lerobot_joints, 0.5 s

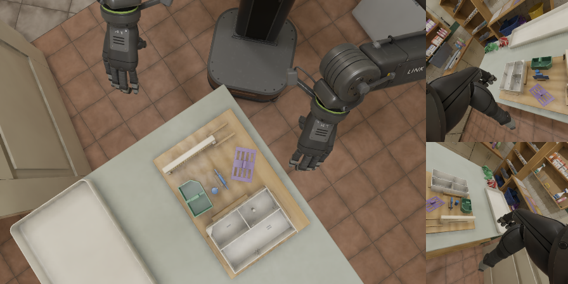R joints -10 127 31 112 106 -61 42, 479 -278 357, 0 0 -100, 100 0 0, 81, tips 13 -10 103, 18 89 104, 3 90 105, -11 90 102, -24 88 86. L joints 119 30 -96 94 82 -81 65, 563 80 330, 0 0 -100, -100 0 0, 81, tips 13 10 103, 18 -89 104, 3 -90 105, -11 -90 102, -24 -88 86. Torso joints 686. Base. Camera 658 -87 963, -9 -2 -100, -20 98 0
{"right_j1.pos": -10.4, "right_j2.pos": 127.3, "right_j3.pos": 30.6, "right_j4.pos": 112.4, "right_j5.pos": 106.1, "right_j6.pos": -60.7, "right_j7.pos": 42.4, "right_grip.pos": 100, "right_thumb_x.pos": 12.5, "right_thumb_y.pos": -10.3, "right_thumb_z.pos": 103.3, "right_index_x.pos": 17.8, "right_index_y.pos": 89.0, "right_index_z.pos": 104.3, "right_middle_x.pos": 3.3, "right_middle_y.pos": 89.6, "right_middle_z.pos": 105.3, "right_ring_x.pos": -10.6, "right_ring_y.pos": 89.9, "right_ring_z.pos": 102.2, "right_little_x.pos": -23.7, "right_little_y.pos": 87.8, "right_little_z.pos": 85.8, "left_j1.pos": 118.9, "left_j2.pos": 30.1, "left_j3.pos": -95.6, "left_j4.pos": 94.2, "left_j5.pos": 82.2, "left_j6.pos": -81.0, "left_j7.pos": 65.1, "left_grip.pos": 100, "left_thumb_x.pos": 12.6, "left_thumb_y.pos": 10.3, "left_thumb_z.pos": 103.3, "left_index_x.pos": 17.8, "left_index_y.pos": -89.0, "left_index_z.pos": 104.3, "left_middle_x.pos": 3.4, "left_middle_y.pos": -89.5, "left_middle_z.pos": 105.2, "left_ring_x.pos": -10.6, "left_ring_y.pos": -90.1, "left_ring_z.pos": 102.1, "left_little_x.pos": -23.7, "left_little_y.pos": -87.9, "left_little_z.pos": 85.7, "t1.pos": 686.0, "forward.pos": 0.0, "left.pos": 0.0, "turn_left.pos": 0.0}

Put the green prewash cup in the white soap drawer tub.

{"right_j1.pos": -10.3, "right_j2.pos": 127.1, "right_j3.pos": 30.5, "right_j4.pos": 112.4, "right_j5.pos": 106.1, "right_j6.pos": -60.7, "right_j7.pos": 42.3, "right_grip.pos": 100, "right_thumb_x.pos": 12.5, "right_thumb_y.pos": -10.3, "right_thumb_z.pos": 103.3, "right_index_x.pos": 17.8, "right_index_y.pos": 89.0, "right_index_z.pos": 104.3, "right_middle_x.pos": 3.3, "right_middle_y.pos": 89.6, "right_middle_z.pos": 105.3, "right_ring_x.pos": -10.6, "right_ring_y.pos": 89.9, "right_ring_z.pos": 102.2, "right_little_x.pos": -23.7, "right_little_y.pos": 87.8, "right_little_z.pos": 85.8, "left_j1.pos": 119.0, "left_j2.pos": 29.9, "left_j3.pos": -95.6, "left_j4.pos": 94.2, "left_j5.pos": 82.2, "left_j6.pos": -81.0, "left_j7.pos": 65.2, "left_grip.pos": 100, "left_thumb_x.pos": 12.6, "left_thumb_y.pos": 10.3, "left_thumb_z.pos": 103.3, "left_index_x.pos": 17.8, "left_index_y.pos": -89.0, "left_index_z.pos": 104.3, "left_middle_x.pos": 3.4, "left_middle_y.pos": -89.5, "left_middle_z.pos": 105.2, "left_ring_x.pos": -10.6, "left_ring_y.pos": -90.1, "left_ring_z.pos": 102.1, "left_little_x.pos": -23.7, "left_little_y.pos": -87.9, "left_little_z.pos": 85.7, "t1.pos": 686.0, "forward.pos": 6.5, "left.pos": 35.5, "turn_left.pos": -3.2}
